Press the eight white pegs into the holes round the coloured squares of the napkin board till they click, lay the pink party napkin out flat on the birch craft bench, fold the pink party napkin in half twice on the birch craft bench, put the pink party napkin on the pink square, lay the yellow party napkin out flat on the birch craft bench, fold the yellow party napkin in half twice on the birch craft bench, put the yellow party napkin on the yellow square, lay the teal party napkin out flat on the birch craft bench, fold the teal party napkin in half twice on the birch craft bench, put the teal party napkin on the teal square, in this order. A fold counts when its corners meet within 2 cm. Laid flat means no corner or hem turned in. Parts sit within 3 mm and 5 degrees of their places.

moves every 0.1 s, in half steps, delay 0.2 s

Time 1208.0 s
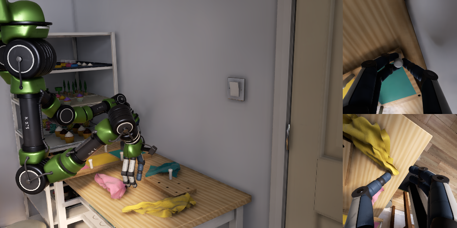C512 R466614521500600500465500406038t500472645i512527646m488527647e387604512 L441635716497600509599502512000t500510645i512489646m488496645e367582645

L498504498
hold
L498504498
L498504498
hold
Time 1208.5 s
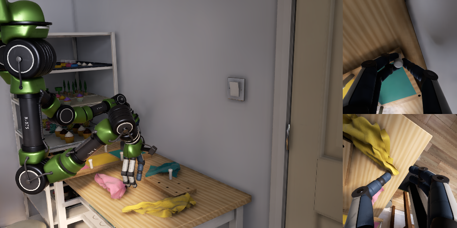C512 R466614521500600500465500406038t500472645i512527646m488527647e387604512 L441635716497600509599502512000t500510645i512489646m488496645e367582645

L498506498
hold
hold
hold
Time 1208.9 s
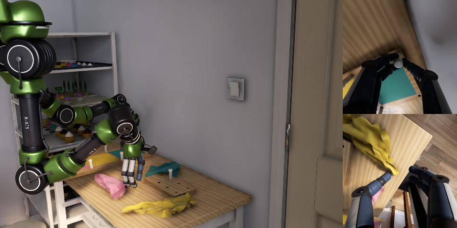C512 R466614521500600500465500406038t500472645i512527646m488527647e387604512 L441636716497600509599502512000t500510645i512489646m488496645e367582645

L498498500
hold
hold
hold
Lt500494498m500501499
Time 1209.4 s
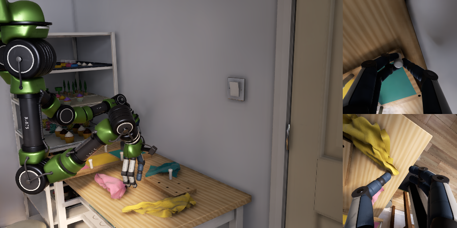C512 R466614521500600500465500406038t500472645i512527646m488527647e387604512 L441636716497600509599502512000t500510645i512489646m488496645e367582645

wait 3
Lt500496499i500507498
Lt500499500i500502499
Lt500501500i500499500m500499500
Lt500502500i500498500m500497500
Lt500503500i500497500m500496501
Lt500505500i500495500m500493501
Lt500513500i500485500m500480501
Lt500513500i500484500m500475500
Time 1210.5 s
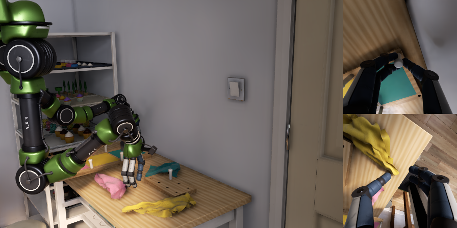C512 R466614521500600500465500406038t500472645i512527646m488527647e387604512 L441636716497600509599502512004t500512645i512487646m488495645e367582645

Li500490501m500482501
Lt500505500i500497500m500493501
Li500501500m500500501
Lm500502500
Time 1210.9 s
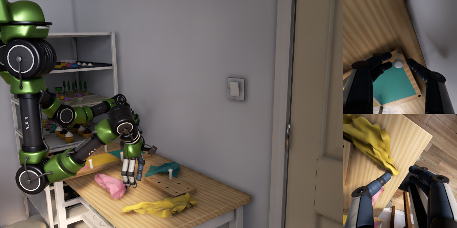C512 R466614521500600500465500406038t500472645i512527646m488527647e387604512 L441636716497600509599502512035t500525646i512473646m488474646e367582645

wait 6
L498490498
L498482498
L496468499
L492460498498500500500
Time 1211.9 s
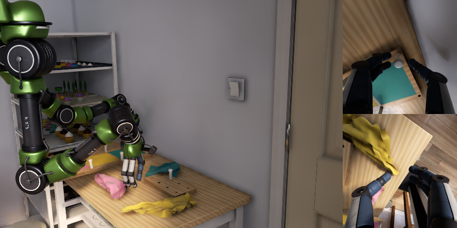C512 R466614521500600500465500406038t500472645i512527646m488527647e387604512 L441635716497600509599502512036t500527646i512474647m488474646e367582645

L478464500495500497500
L464478497487500495500
L458490498485500495500
L464496499486500497500
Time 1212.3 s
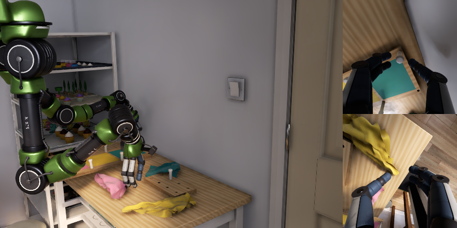C512 R466614521500600500465500406038t500472645i512527646m488527647e387604512 L440630716498600508599501511036t500527646i512474647m488474646e367582645

L476498499492500498500
hold
hold
hold
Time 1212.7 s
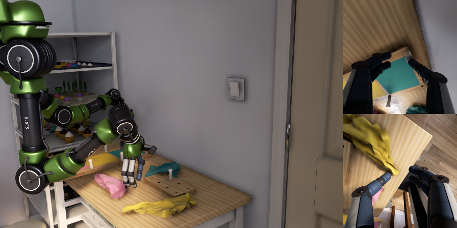C512 R466614521500600500465500406038t500472645i512527646m488527647e387604512 L434629715500600500599500511036t500527646i512474647m488474646e363583646

hold
L496496497
L492492498
L488492500
L488494500
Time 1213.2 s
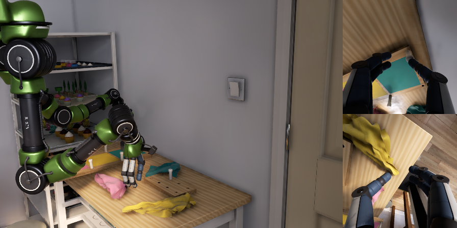C512 R466614521500600500465500406038t500472645i512527646m488527647e387604512 L434629715500600500599500511037t500527646i512474647m488474646e363583646

L490498500
hold
L498500500
L498502498
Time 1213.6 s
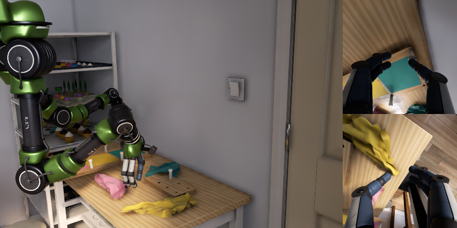C512 R466614521500600500465500406038t500472645i512527646m488527647e387604512 L432628715500600500599500512036t500527646i512474647m488474646e362584646

hold
L498502498
L498502500
L498504500
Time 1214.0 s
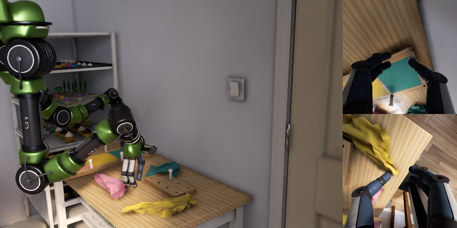C512 R466614521500600500465500406038t500472645i512527646m488527647e387604512 L432628715500600500599500512036t500527646i512474647m488474646e362584646

hold
L498504500
hold
hold
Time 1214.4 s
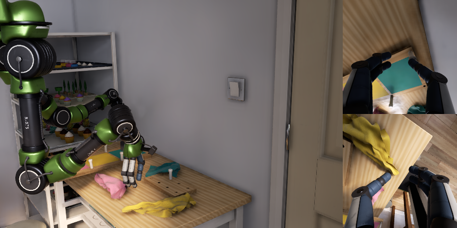C512 R466614521500600500465500406038t500472645i512527646m488527647e387604512 L432629716500600500599500511036t500527645i512474647m488474646e362584646

hold
L500504500
hold
L500506500
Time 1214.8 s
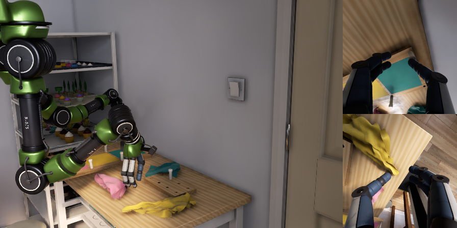C512 R466614521500600500465500406038t500472645i512527646m488527647e387604512 L432629716501600500599499512036t500527645i512474647m488474646e362584646

L500506502t500502500
Lt500502501
L500508502
L498508500
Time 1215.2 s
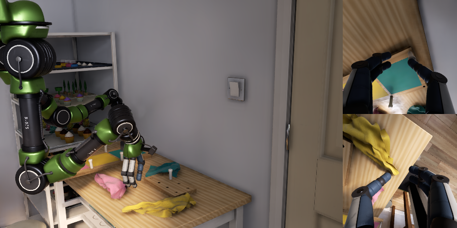C512 R466614521500600500465500406038t500472645i512527646m488527647e387604512 L432629716501600500599499512035t500526645i512474647m488474646e362584646

L498510500t500502501
L496512497t500503501
hold
L496514497
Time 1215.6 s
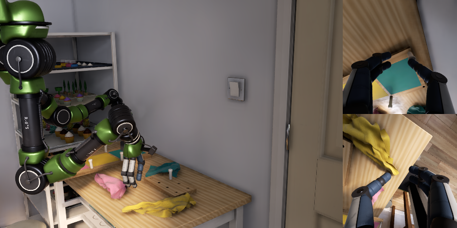C512 R466614521500600500465500406038t500472645i512527646m488527647e387604512 L433629716501600500599499511035t500526645i512474647m488474646e362583646

L496514499
L496516499
L496516499
L496518497
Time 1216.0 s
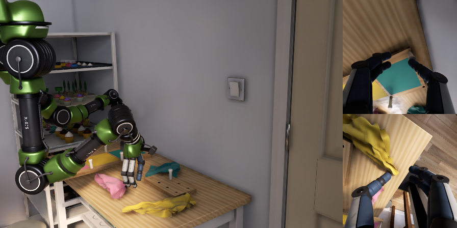C512 R466614521500600500465500406038t500472645i512527646m488527647e387604512 L433629716502600500599498511036t500527645i512474647m488474646e362583646

hold
Lt500503501
L496512497
hold
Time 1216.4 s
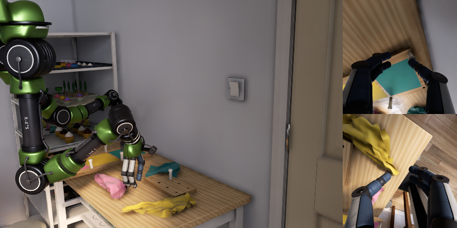C512 R466614521500600500465500406038t500472645i512527646m488527647e387604512 L433630717502600500599498511036t500527645i512474647m488474646e362583646

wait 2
L496510497
L496506497
L496500497
L496486497
L498474498t500502501
L500474498t500500501
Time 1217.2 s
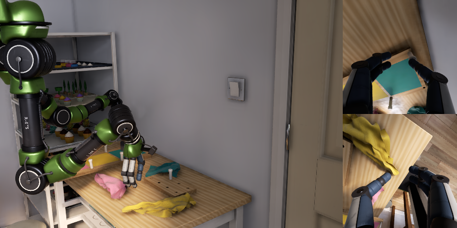C512 R466614521500600500465500406038t500472645i512527646m488527647e387604512 L432630716501600500599499511037t500528646i512474647m488474646e362584646

Lt500498500
L498492498t500498499
hold
hold
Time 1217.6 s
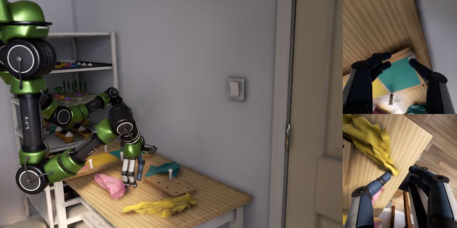C512 R466614521500600500465500406038t500472645i512527646m488527647e387604512 L433627716500600500599500511038t500528646i512474647m488474646e363583646

hold
L504490480500504500500
L510482461500508500500
L518472438500512500500
L523464423500516500500
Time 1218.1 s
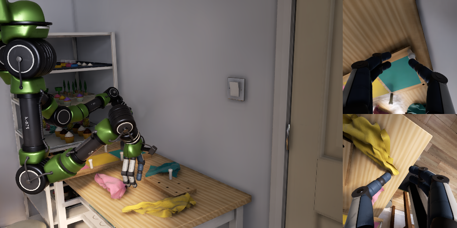C512 R466614521500600500465500406038t500472645i512527646m488527647e387604512 L433626715500600500599500510037t500527645i512474647m488474646e363583646

L529460414500520500500
L530462410500522500500
L534466409498522500500
L539472408498524500500
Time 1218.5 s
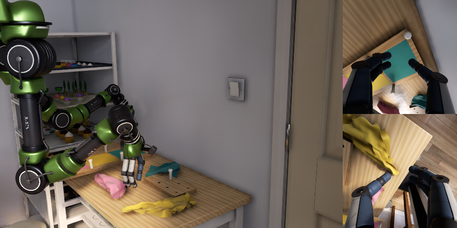C512 R466614521500600500465500406038t500472645i512527646m488527647e387604512 L437621703500600500600500501037t500527645i512474647m488474646e363586641

L543482409498524500500
L546488411500526500500
L548494412500526500500
L550496414500526500500
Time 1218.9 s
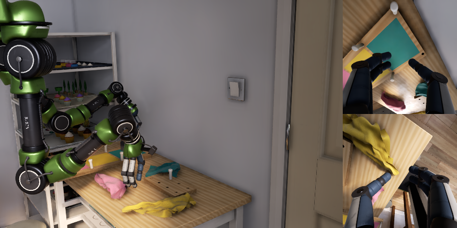C512 R466614521500600500465500406038t500472645i512527646m488527647e387604512 L444617687500600500599500487037t500527645i512474647m488474646e365588635

L548498414500526500500
L546496411500526500500
L545496409498526500500
L545496407498526500500
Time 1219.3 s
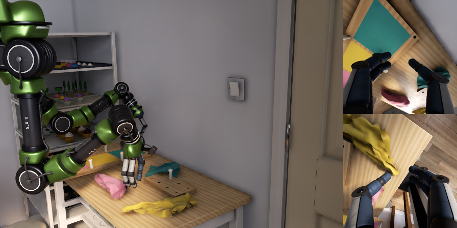C512 R466614521500600500465500406038t500472645i512527646m488527647e387604512 L453616673500600500596500472037t500527645i512474647m488474646e369588631

L545496407498526500500
L547498405500526500500
L547498407500526500500
L549502408500524500500
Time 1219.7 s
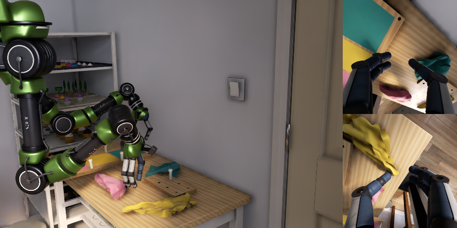C512 R466614521500600500465500406038t500472645i512527646m488527647e387604512 L461616658500600500591500458037t500527645i512474647m488474646e373588626

L547504409498524500500
L547506409498524498500
L546508411500524498500
L546512411500524498500
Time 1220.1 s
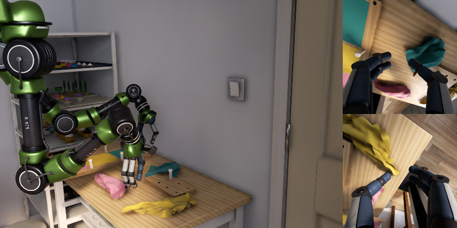C512 R467614521500600500465500406038t500472645i512527646m488527647e387604512 L469616642500600500584500445037t500527645i512474647m488474646e378586621

L547512409500524500500
L547512409498524500500
L547512407498524500500
L547510407498524498500
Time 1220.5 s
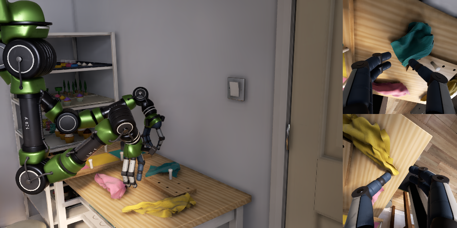C512 R467614521500600500465500406038t500472645i512527646m488527647e387604512 L478618627500600500575500434037t500527645i512474647m488474646e383583616

L547512407500524498500
L545510407500522498500
L547510407500522500500
L544510411500522500500
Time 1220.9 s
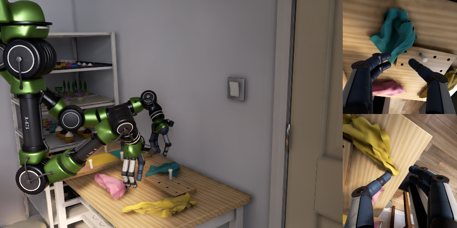C512 R467614521500600500465500406038t500472645i512527646m488527647e387604512 L486621612500600500565500424037t500527645i512474647m488474646e390579611

L537508426498520498500
L528506442498516498500
L515502466498510498500
hold
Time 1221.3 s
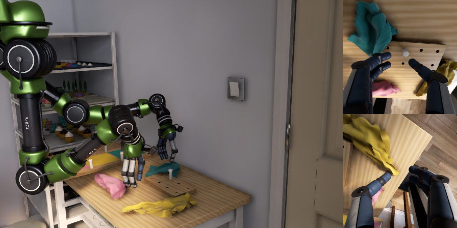C512 R467614521500600500465500406038t500472645i512527646m488527647e387604512 L494623598500600500555500417037t500527645i512474647m488474646e398571606

hold
hold
L498498500500500500500
hold
hold
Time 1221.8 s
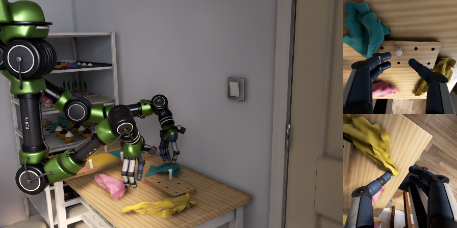C512 R467614521500600500465500406038t500472645i512527646m488527647e387604512 L496623595500600500553500415037t500527645i512474647m488474646e400569604

hold
hold
hold
L495498503
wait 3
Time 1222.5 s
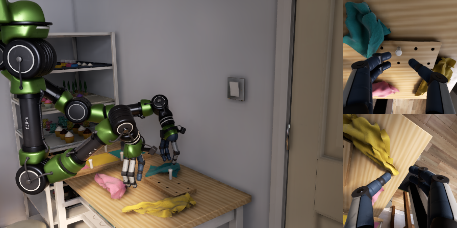C512 R467614521500600500465500406038t500472645i512527646m488527647e387604512 L496623595500600500553500415037t500527645i512474647m488474646e400569604

hold
L498508502
L496520501
L496532501
L494542501
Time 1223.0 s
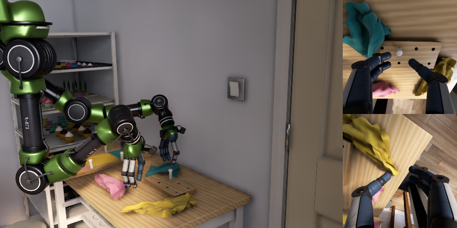C512 R467614521500600500465500406038t500472645i512527646m488527647e387604512 L496623595500600500553500415037t500527645i512474647m488474646e400569604

L496546501
L493546503
L495540503
L496532501
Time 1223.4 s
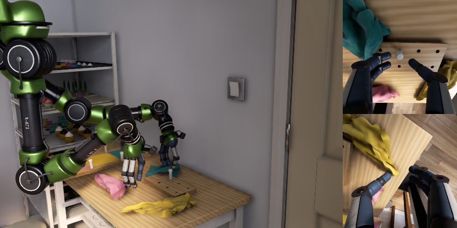C512 R467614521500600500465500406038t500472645i512527646m488527647e387604512 L495630595500600500553500415037t500527645i512474647m488474646e400569604

hold
L496508501
hold
hold
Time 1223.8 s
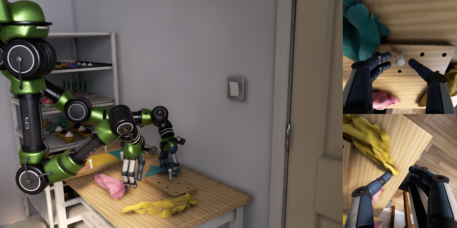C512 R467614521500600500465500406038t500472645i512527646m488527647e387604512 L495636595500600500553500415037t500527645i512474647m488474646e400569605

hold
L498498500t500496500i500504500m500504500
Lt500495500i500505500m500505500
Lt500495500
Lt500495500i500505500m500505500
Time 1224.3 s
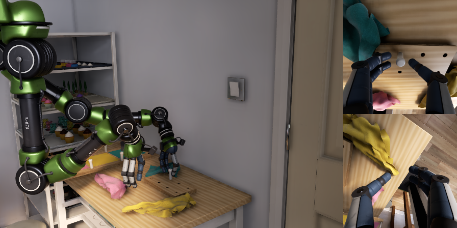C512 R467614521500600500465500406038t500472645i512527646m488527647e387604512 L495637595500600500553500415036t500527645i512474646m488474646e400569605

Lt500495500i500505500m500505500
Lt500495500i500505500
Lt500495500i500505500m500505500
Lt500495500i500505500m500505500
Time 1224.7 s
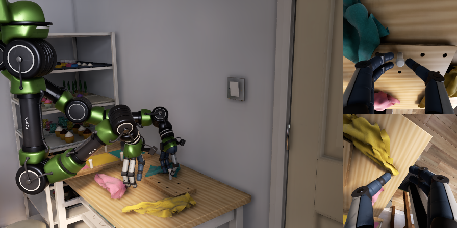C512 R467614521500600500465500406038t500472645i512527646m488527647e387604512 L495636595500600500553500415023t500521645i512480647m488480646e400569605

Lt500495500i500505500m500505500
Lt500495500i500505500m500505500
Lt500495500i500505500m500505500
Lt500495500i500505500m500505500
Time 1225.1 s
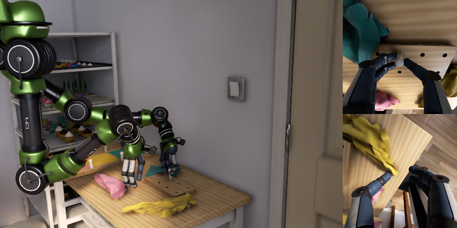C512 R467614521500600500465500406038t500472645i512527646m488527647e387604512 L495636595500600500553500415012t500515645i512486647m488485646e400569605

Lt500501500i500500499m500505500
Lt500499499i500502499m500501500
Lt500495498i500504498m500502499
Lt500491496i500507498m500503498
